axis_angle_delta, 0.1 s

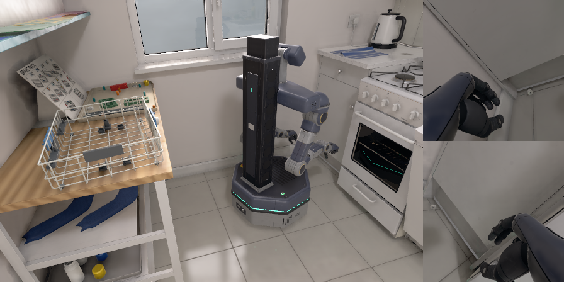R 429 -127 302, 33 6 -94, 93 16 34, 40, tips 15 19 125, 23 74 125, 6 74 125, -10 40 66, -21 39 59. L 441 193 262, 42 3 -91, -90 -8 -42, 16, tips 15 -31 124, 21 -62 125, 4 -62 125, -13 -63 121, -27 -65 109. Base. Camera -1038 -977 1328, 45 74 -50, 83 -55 -6

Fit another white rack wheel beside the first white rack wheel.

right position: 0.0 0.0 0.0; rotation: 0.45 -0.90 -0.01 0.1; gripper: 4.0; thumb: 0.0 -0.1 0.0; ring: 0.0 0.0 0.0; little: 0.0 0.0 0.0
left position: 0.0 0.0 0.0; rotation: 0.41 -0.91 0.02 0.1; gripper: 1.6; thumb: 0.0 0.0 0.0; ring: 0.0 0.0 0.0; little: 0.0 0.0 0.0
base: 2.5 1.9 -3.3
